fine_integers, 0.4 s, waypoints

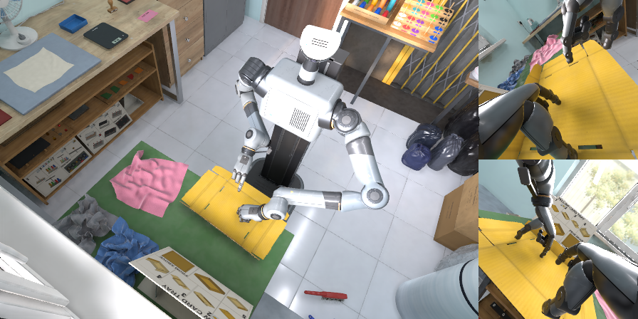R 363 -63 65, 35 5 -94, 92 15 35, 50, tips 17 2 123, 28 92 125, 6 44 75, -13 40 67. L 472 49 21, -1 1 -100, -34 94 2, 60, tips 18 8 122, 28 -93 126, 6 -44 75, -13 -40 67. Base. Camera 959 193 1274, -49 -23 -84, -53 84 8
36264,-6326,6499,18630,21935,3843,4962,1681,160,12292,2767,9167,12478,560,4377,7543,-1310,4026,6697,47209,4933,2068,5347,-30893,-230,6031,1773,833,12194,2777,-9316,12618,560,-4380,7502,-1312,-4042,6666,0,0,0

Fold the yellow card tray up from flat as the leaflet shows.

32345,-523,994,18892,20452,4703,2812,1742,1455,11312,2701,7926,11586,560,4391,7526,-1310,4026,6597,50342,5474,2066,4523,-31070,-431,6880,1672,1189,12193,2856,-10464,12415,560,-4388,7502,-1308,-4091,6647,4,0,4
